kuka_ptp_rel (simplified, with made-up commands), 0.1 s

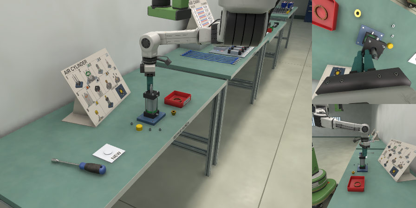R joints 55 74 -95 72 -104 81 151, 860 -143 159, 0 0 -100, -74 67 0, 9. Torso joints 570. Base. Camera -52 676 684, 65 -61 -45, -68 -73 1

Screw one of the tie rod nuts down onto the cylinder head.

GRIP(24.1)
